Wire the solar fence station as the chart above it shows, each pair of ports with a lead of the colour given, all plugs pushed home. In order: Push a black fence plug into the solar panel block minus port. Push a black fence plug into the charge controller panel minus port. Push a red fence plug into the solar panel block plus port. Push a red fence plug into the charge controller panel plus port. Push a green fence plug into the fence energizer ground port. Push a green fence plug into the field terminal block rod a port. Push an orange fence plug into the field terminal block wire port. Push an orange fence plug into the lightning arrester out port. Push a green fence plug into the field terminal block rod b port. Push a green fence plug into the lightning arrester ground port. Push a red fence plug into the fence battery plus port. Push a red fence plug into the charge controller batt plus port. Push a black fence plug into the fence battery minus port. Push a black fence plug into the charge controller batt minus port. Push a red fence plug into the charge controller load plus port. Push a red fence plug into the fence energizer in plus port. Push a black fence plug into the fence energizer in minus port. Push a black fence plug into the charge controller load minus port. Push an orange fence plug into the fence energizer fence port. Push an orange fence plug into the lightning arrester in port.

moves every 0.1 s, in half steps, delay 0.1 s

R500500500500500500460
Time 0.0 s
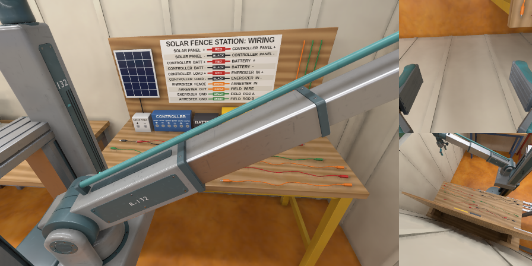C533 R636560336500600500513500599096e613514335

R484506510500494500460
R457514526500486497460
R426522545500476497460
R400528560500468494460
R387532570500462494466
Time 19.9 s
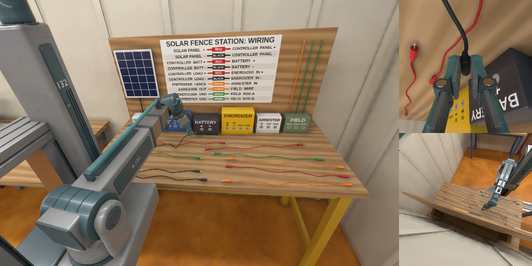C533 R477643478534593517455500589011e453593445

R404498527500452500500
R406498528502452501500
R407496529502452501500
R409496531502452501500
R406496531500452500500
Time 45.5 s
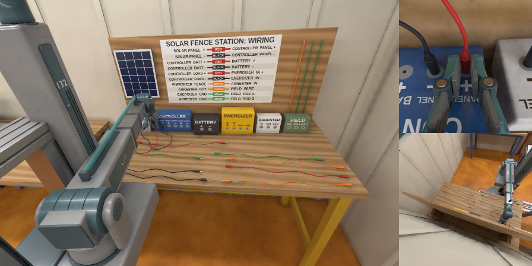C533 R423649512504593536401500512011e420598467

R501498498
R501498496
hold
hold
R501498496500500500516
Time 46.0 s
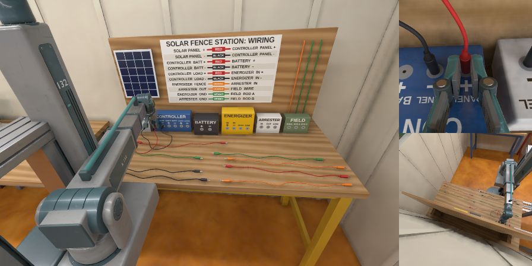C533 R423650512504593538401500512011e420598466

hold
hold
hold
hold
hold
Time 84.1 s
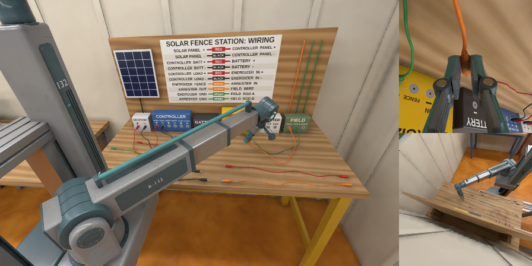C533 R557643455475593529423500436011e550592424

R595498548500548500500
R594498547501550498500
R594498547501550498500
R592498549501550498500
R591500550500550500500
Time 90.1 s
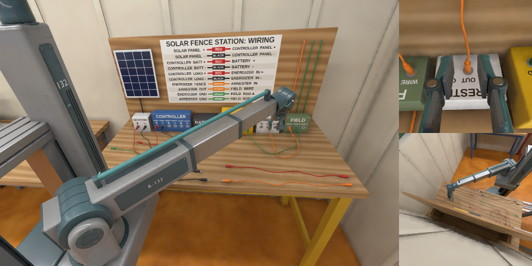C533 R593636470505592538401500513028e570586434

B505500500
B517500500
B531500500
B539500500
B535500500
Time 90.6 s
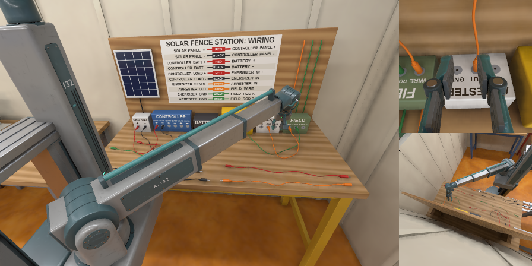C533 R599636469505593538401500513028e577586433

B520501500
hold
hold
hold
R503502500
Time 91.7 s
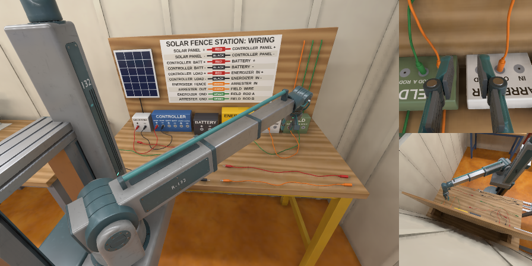C533 R609636468505593538401500513028e586586432

R406504484500536500500
R386504477500544500500
R374504476500548500500
R370504474500548500500
R370504474500548500500
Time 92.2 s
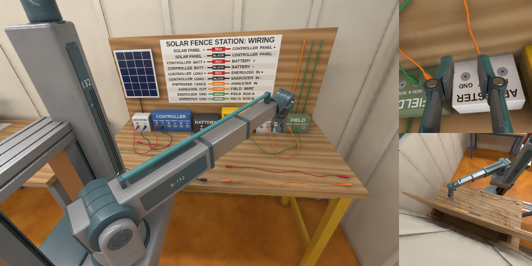C533 R592637465513593536406500535028e565587429

R370504472500548500500
R370504474500550500500
R369504476500550500500
R370504477500550500500
R372504476500550500500
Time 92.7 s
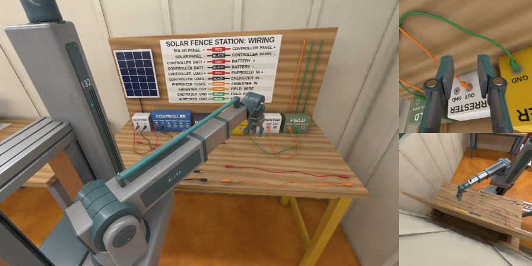C533 R568638460523592530422500562028e534588426

R373504477500550500500
R373502477500550500500
R373504480500550500500
R373506480500548500500
R372506479499548502500
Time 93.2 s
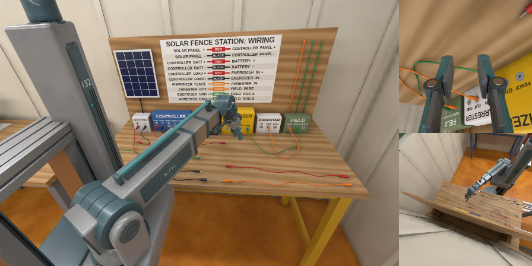C533 R539638455533592519451500587028e506589424

R370504477500550503500
R370504477502550501500
R370506477500550500500
R372508476500550500500
R372510476499550502500
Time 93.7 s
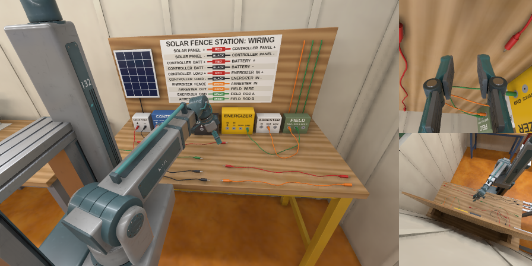C533 R513640451538592507483500599028e482590425

R376518477499550502500
R382526479500548500500
R405540483500542500500
R428546486502534501500
R458538491500522503500
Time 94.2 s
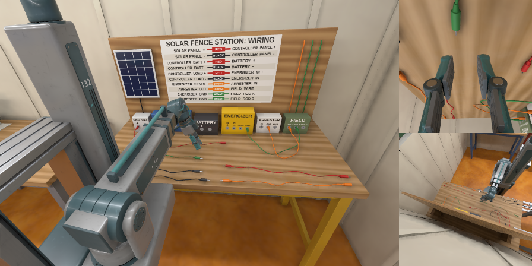C533 R488644446538592494517500599028e461593426

hold
hold
hold
R500500500500500500500
hold
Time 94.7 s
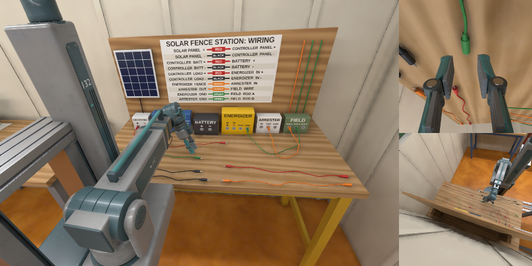C533 R483648445537593490526500596028e458597427

R506512500
R515532497500496500500
R519546495
R518550497500494500500
R513544497
R507536501
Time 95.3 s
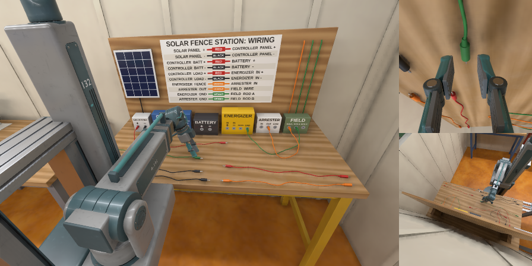C533 R485654445537593491524500597028e459602426

R503524500
R502514501
hold
R500502500
R500500500500500500472
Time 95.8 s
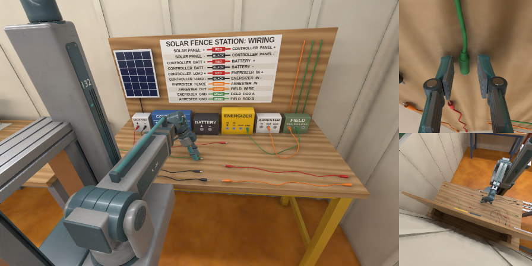C533 R486659445537592491523500597028e460606426

hold
hold
hold
hold
hold
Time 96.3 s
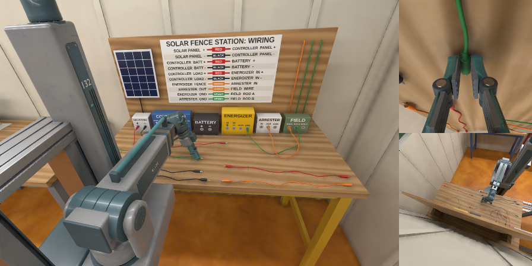C533 R486659445537592491523500597012e460606426

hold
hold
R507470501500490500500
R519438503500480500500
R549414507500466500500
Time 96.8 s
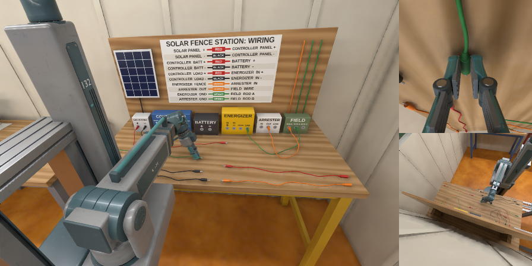C533 R487658445537592492522500598011e460605426

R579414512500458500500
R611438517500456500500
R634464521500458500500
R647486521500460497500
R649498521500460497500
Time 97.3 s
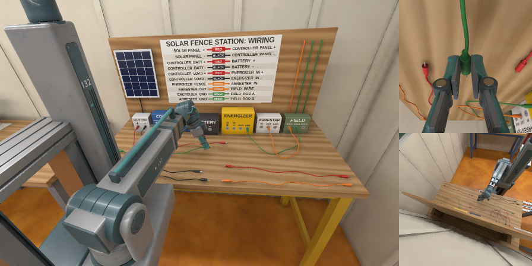C533 R503644447537593502496500600013e473593423

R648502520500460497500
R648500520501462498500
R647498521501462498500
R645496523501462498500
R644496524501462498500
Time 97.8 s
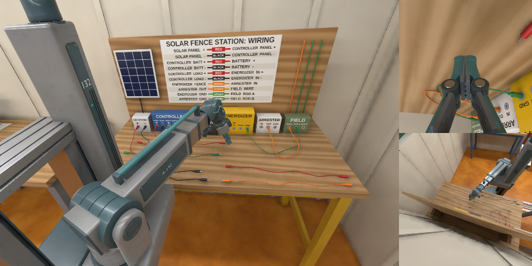C533 R533644452536593512469500595000e500593424

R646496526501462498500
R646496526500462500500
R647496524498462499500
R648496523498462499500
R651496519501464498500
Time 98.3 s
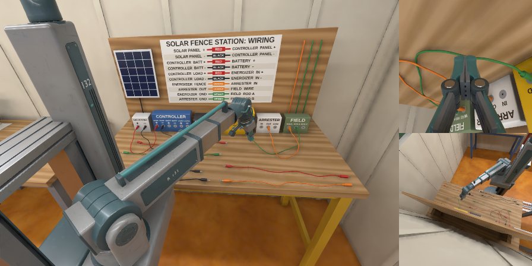C533 R562643457531593521445499583000e528592427

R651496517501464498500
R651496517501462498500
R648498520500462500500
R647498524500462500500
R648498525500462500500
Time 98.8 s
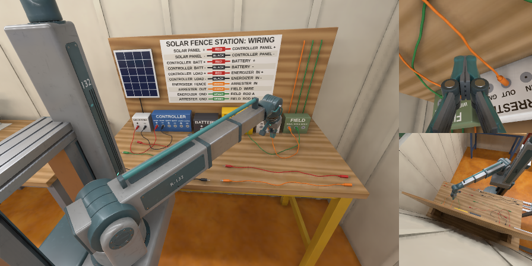C533 R593642461525593529425500566000e560591429

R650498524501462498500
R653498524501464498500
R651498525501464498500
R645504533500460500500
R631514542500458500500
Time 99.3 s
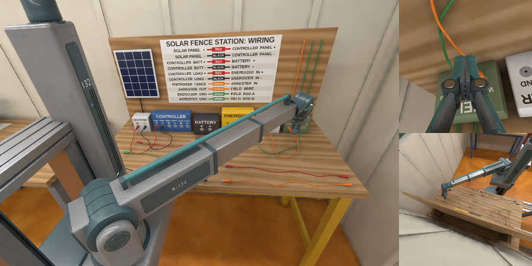C533 R620642466517593534411499546000e593591433

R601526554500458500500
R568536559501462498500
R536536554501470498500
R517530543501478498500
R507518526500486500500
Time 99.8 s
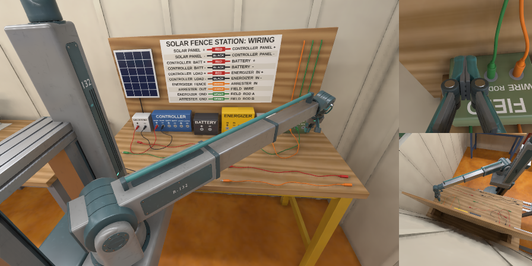C533 R643647476506593537402499518000e618595442

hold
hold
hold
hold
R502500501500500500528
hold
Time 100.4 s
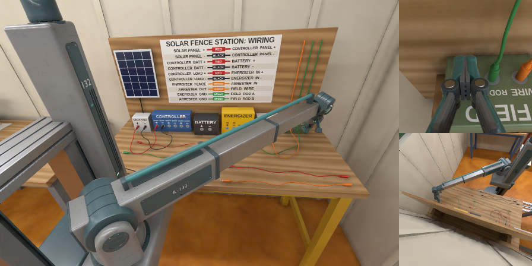C533 R643649480504593538401499512000e620597445

hold
R500500500
hold
hold
R491486498500502500500
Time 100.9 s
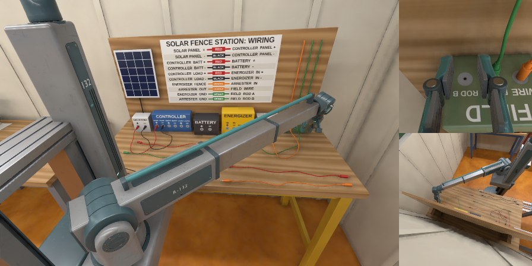C533 R644649480504593538401499512028e620597445

R480460496500508500500
R462428492500512500500
R447400489500518500500
R432392485500522500500
R416394479500528500500
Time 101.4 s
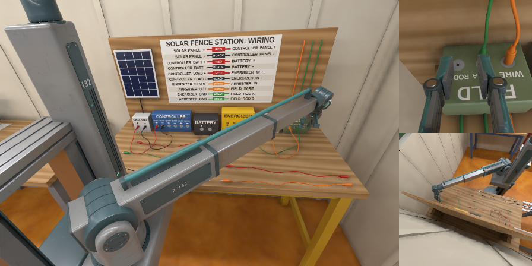C533 R639640479506593537402499517028e614589444

R397414474500534500500
R379440469500538500500
R367468469500542500500
R361486470500544500500
R358496470500544500500
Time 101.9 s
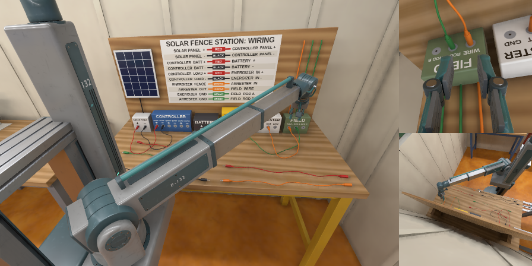C533 R618624474515592535408500540028e589575439

R358498470500544500500
R357498469500544500500
R355498467500546500500
R354498469500546500500
R354498469500546500500
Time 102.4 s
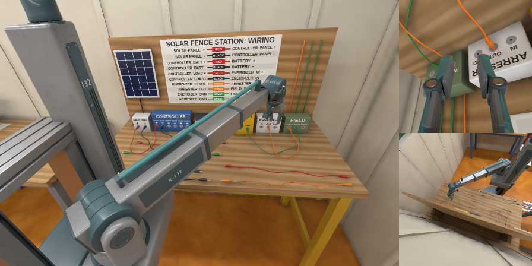C533 R589623467525592529425500566028e556575434

R355498470499546502500
R357496469499546502500
R358494470500546500500
R357494469500546500500
R355494467500546500500
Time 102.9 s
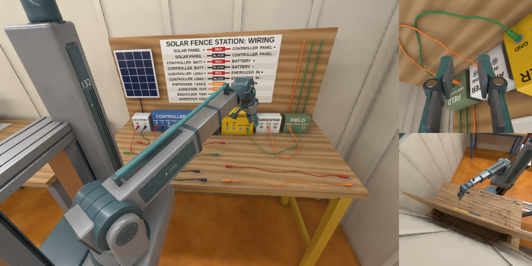C533 R562623462532592520448500585028e525575431

R354494466499546502500
R355498467500546500500
R358504467500546500500
R365526471500544500500
R378554474502540501500
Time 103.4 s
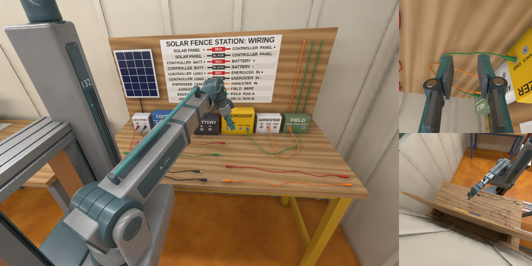C533 R530622454538592508481500598028e496575429

R402588480500534503500
R429614488499526502500
R453618494499520502500
R470604496500514500500
R480576496
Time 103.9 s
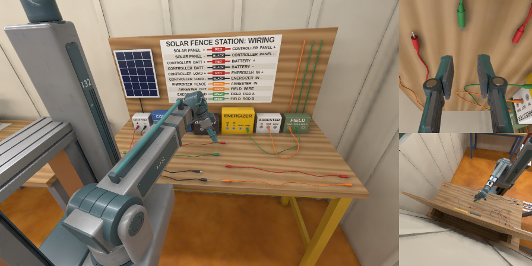C533 R510639451538592499504500600028e480589429

R488544495502504501500
hold
R498506499
hold
hold
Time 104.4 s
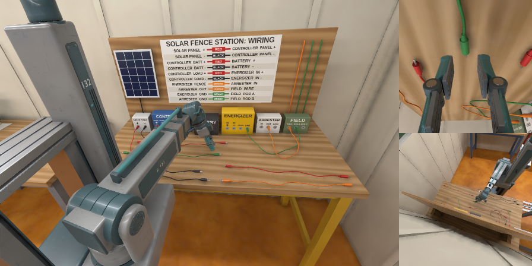C533 R508648450538592498508500600028e478597428

R511518499500498500500
R520536498500496500500
R523548498500494500500
R518548497
R513542497
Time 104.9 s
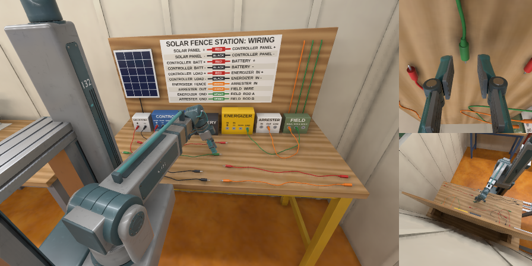C533 R511654450538593498505500600028e480600428

R507532498
R503520500
hold
hold
R500500500500500500472
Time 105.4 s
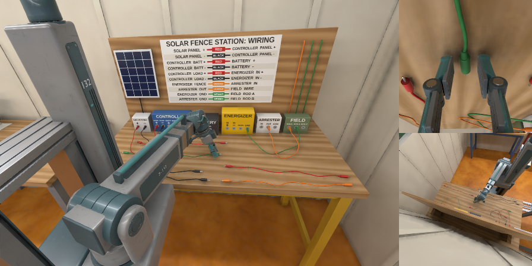C533 R512659449538592499505500600028e481605428

hold
hold
hold
hold
hold
hold
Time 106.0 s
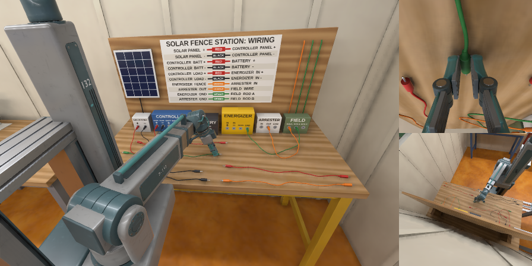C533 R512659449538592499505500600012e481606428

hold
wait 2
R507470501500490500500
R517440504500480500500
R545416506500468500500
R576416509500460500500
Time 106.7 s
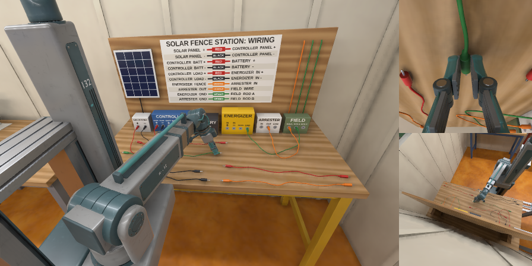C533 R513655450538593500500500600011e482602427

R608438515500458500500
R631464518500458500500
R641484522498458499500
R647494521500458497500
R648498523501460498500
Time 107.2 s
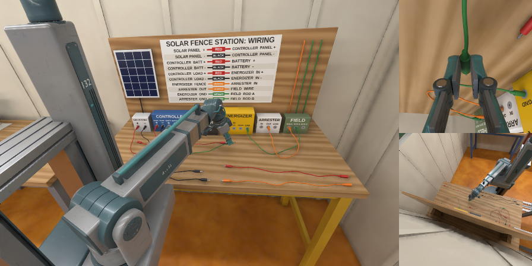C533 R533644453536593510472500596011e500593426

R648498523501460498500
R648498523500460500500
R649498521501460498500
R648498520501460498500
R646498518501460498500
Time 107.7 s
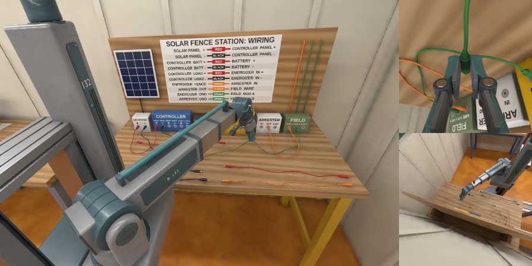C533 R563643457531593520446499584011e529592428

R648498520498460499500
R648498523498460499500
R649498521500462500500
R648500520501462498500
R648498520501460498500
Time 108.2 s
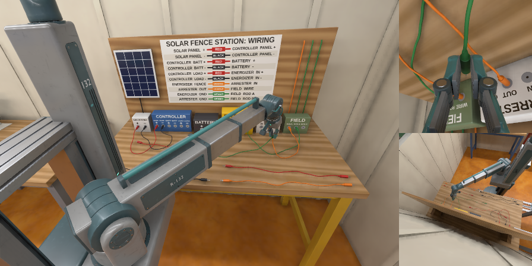C533 R590643461525593527427500568011e561592430

R649498518501460498500
R649498518500460500500
R647498521500460500500
R642504530500458500500
R630512541501458498500
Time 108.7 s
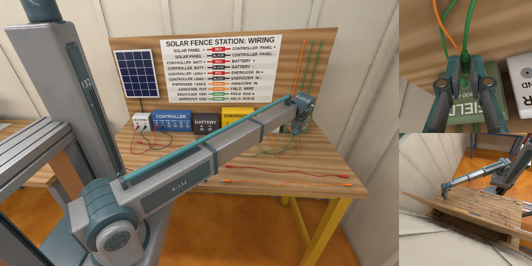C533 R621643465517593534411500545011e594592433

R601522554501460498500
R566530561501464498500
R536530556500472500500
R518528547500480500500
R507518529500488500500
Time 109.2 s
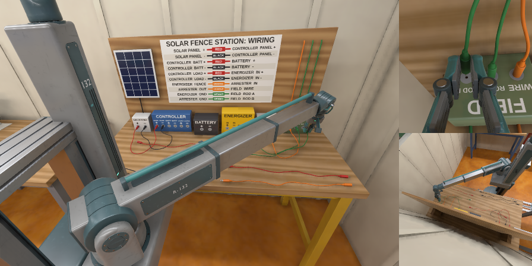C533 R642646475507592537402500519011e618595441

R503508515
hold
hold
hold
R502502504
R504502511
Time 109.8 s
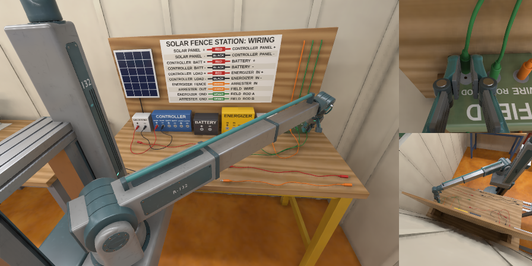C533 R644649480504592538401500512011e620597445

R504502514
R504500517
R503500518
R501500517
hold
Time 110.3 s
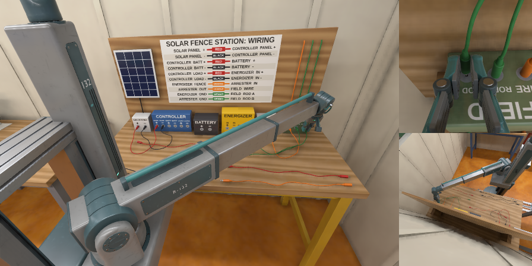C533 R645649483504592538401500512011e621597447

R502502510
hold
hold
hold
hold
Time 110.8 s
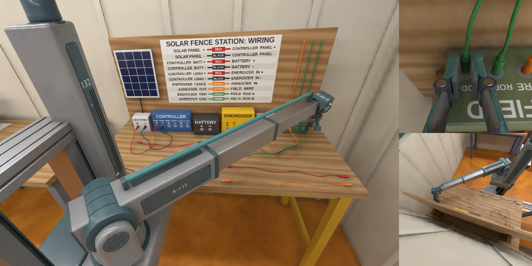C533 R645649484504593538401500512011e621597449

R502502507
R503504515
R503504521
R505504525
R505502525
R505502519
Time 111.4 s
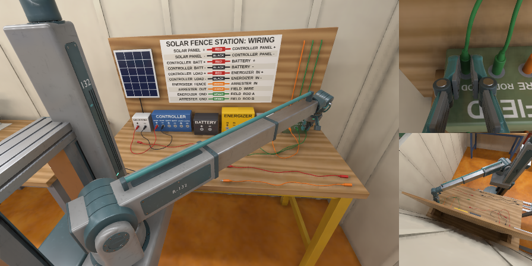C533 R645649485504593537401499512011e622598450

R503502505
R503502497
R501502496
hold
hold
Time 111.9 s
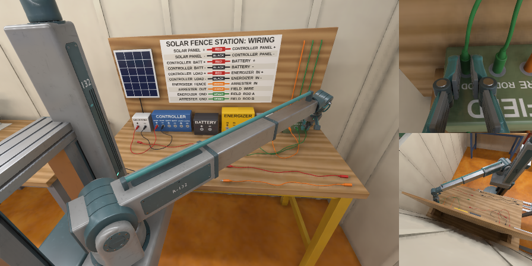C533 R645649486504593537401500512011e622597451

R501500498500500500516
hold
hold
R500500500
hold
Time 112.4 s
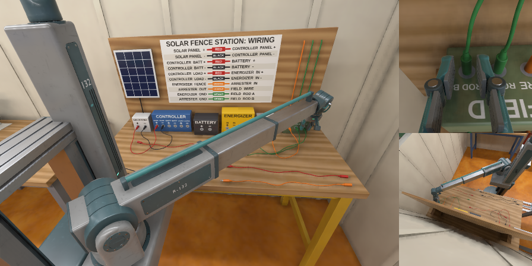C533 R645650485504593538401500512026e622598450

hold
R496484492500494500500
R492456478500486500500
R476438464500474500500
R449440455500462500500
R421460454500454500500
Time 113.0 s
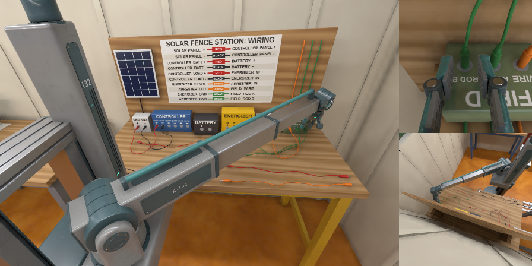C533 R644644483502593538400500506028e622593447

R398480456500450500500
R384492458500450500500
R377498457500448500500
R376502458500448500500
R376504458499448502500
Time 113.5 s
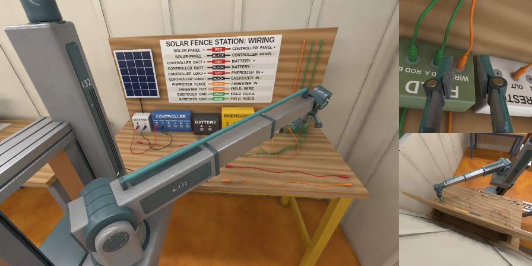C533 R624639474490593536404500473028e609588439

R377504457499448502500
R378506455499448502500
R378506452502448501500
R377506454502448501500
R377504457499448502500
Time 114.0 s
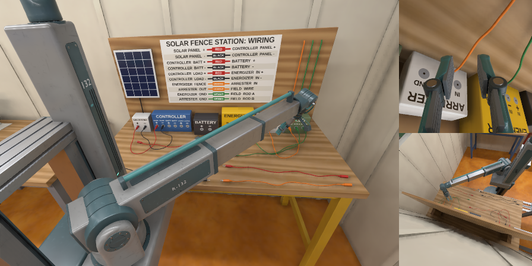C533 R599640465478593530420500440028e591589433

R377502460499448502500
R379500458499448502500
R377500457500448500500
R374500457500448500500
R373500459500448500500
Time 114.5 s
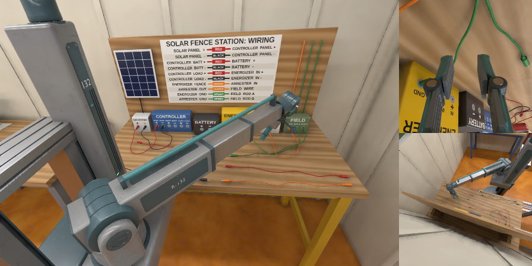C533 R574641457468593520447500415028e572590429

R374506460499448502500
R377514462499448502500
R393528465499452502500
R414542472500458500500
R441542480500468500500
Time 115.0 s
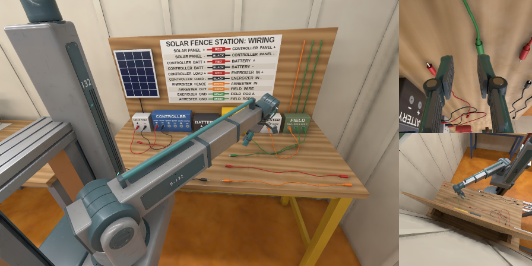C533 R549643449463593507480500402028e551592427

R468528489
hold
hold
hold
hold
